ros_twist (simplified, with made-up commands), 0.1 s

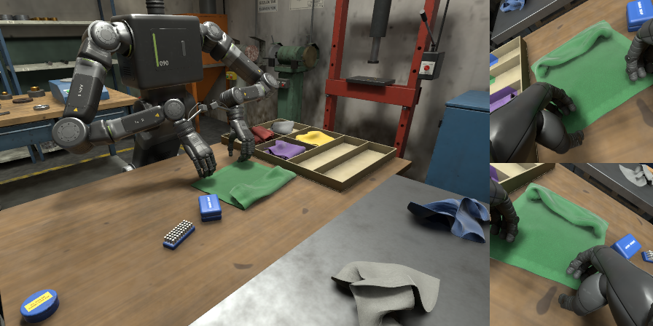R 315 -73 839, -17 21 -96, 99 0 -17, 36, tips 15 21 125, 21 72 126, 4 72 125, -13 73 122, -28 75 109. L 317 71 839, -17 -21 -96, -99 0 17, 36, tips 15 -22 124, 21 -72 125, 5 -73 125, -13 -73 122, -28 -75 109. Base. Camera 1051 -616 1272, -64 64 -42, 71 70 -2

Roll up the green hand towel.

right_twist: {linear: {x: 0.081, y: -0.013, z: 0.049}, angular: {x: -0.03, y: -0.26, z: 0.00}}
right_gripper: {position: 0.035}
right_thumb: {thumb_x: 0.000, thumb_y: 0.000, thumb_z: 0.000}
right_index: {index_x: 0.000, index_y: 0.000, index_z: 0.000}
right_middle: {middle_x: 0.000, middle_y: 0.000, middle_z: 0.000}
right_ring: {ring_x: 0.000, ring_y: 0.000, ring_z: 0.000}
right_little: {little_x: 0.000, little_y: 0.000, little_z: 0.000}
left_twist: {linear: {x: 0.083, y: 0.012, z: 0.044}, angular: {x: 0.03, y: -0.28, z: 0.00}}
left_gripper: {position: 0.036}
left_thumb: {thumb_x: 0.000, thumb_y: 0.000, thumb_z: 0.000}
left_index: {index_x: 0.000, index_y: 0.000, index_z: 0.000}
left_middle: {middle_x: 0.000, middle_y: 0.000, middle_z: 0.000}
left_ring: {ring_x: 0.000, ring_y: 0.000, ring_z: 0.000}
left_little: {little_x: 0.000, little_y: 0.000, little_z: 0.000}
cmd_vel: {linear: {x: 0.000, y: 0.000}, angular: {z: 0.00}}
